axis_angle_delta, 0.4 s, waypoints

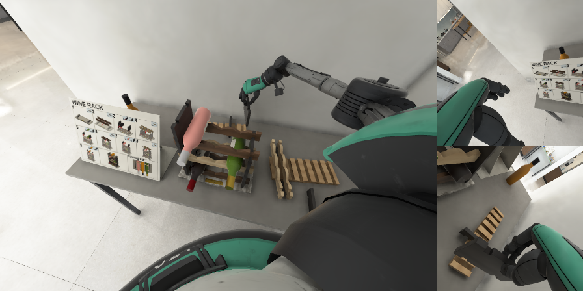R 585 -458 196, 22 -14 -97, 52 86 0, 7, tips 15 35 125, 24 56 127, 6 58 126, -10 40 60, -21 40 55. L 484 355 567, 0 0 -100, -100 0 0, 96, tips 15 12 123, 21 -106 124, 4 -106 125, -13 -107 122, -28 -104 102. Base. Head -27 50. Camera 80 -35 657, 55 -29 -78, -45 -89 1

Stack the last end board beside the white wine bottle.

right position: 0.0 0.1 1.3; rotation: 0.95 -0.29 0.10 0.5; gripper: 0.0; thumb: 0.1 1.3 -0.4; index: -0.1 -0.8 -0.3; middle: 0.0 -0.6 -0.3; ring: 0.0 0.1 -0.4; little: 0.0 0.1 -0.3
left position: 0.0 0.0 0.0; rotation: 0.75 -0.39 0.54 0.1
base: 0.0 0.0 0.1
head: 0.1 0.0
